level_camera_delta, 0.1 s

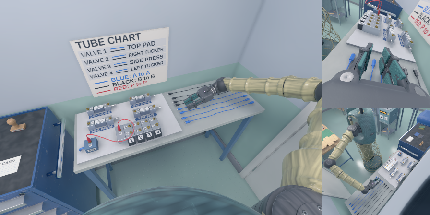R 166 679 661, -86 42 -29, -33 -3 94, 28. Base. Head -18 47. Camera 766, 0 73 68, 100 0 0

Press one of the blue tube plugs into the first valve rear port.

R504511505497502504500 B500500500
